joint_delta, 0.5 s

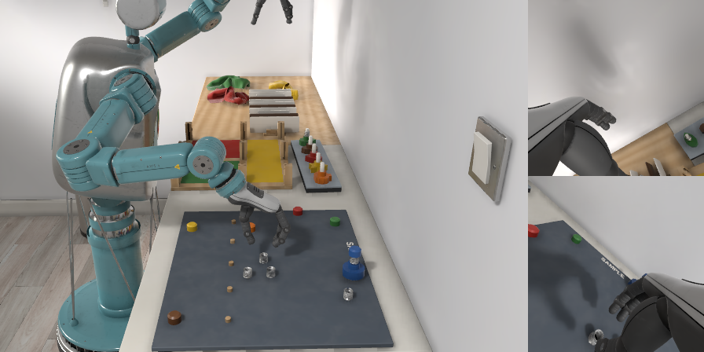R joints 130 121 -104 98 82 -61 -5, 345 -662 66, 3 -1 -100, 95 -30 3, 37, tips 15 21 124, 21 73 125, 4 73 125. L joints 127 12 -55 73 66 -115 51, 562 81 413, 0 0 -100, -100 0 0, 96, tips 15 12 123, 21 -106 124, 4 -106 125. Torso joints 184. Base. Camera 103 -1614 652, 23 88 -41, 97 -25 0

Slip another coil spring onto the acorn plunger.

R498504471493499532492501t500500500i500500500m500500500 L501500500500500500500500 B500500500
